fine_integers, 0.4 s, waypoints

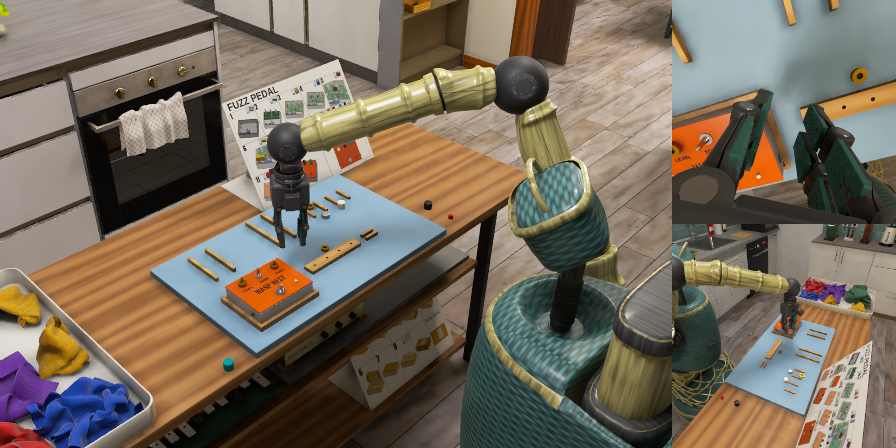R 651 142 116, 0 0 -100, -53 -85 0, 33. Base. Camera -419 999 1080, 60 -56 -57, -68 -73 0
65139,14222,11575,-30154,8713,-31,3323,0,0,0

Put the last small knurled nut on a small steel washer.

66635,6682,8503,-31343,-2059,61,3325,-7,3,-3
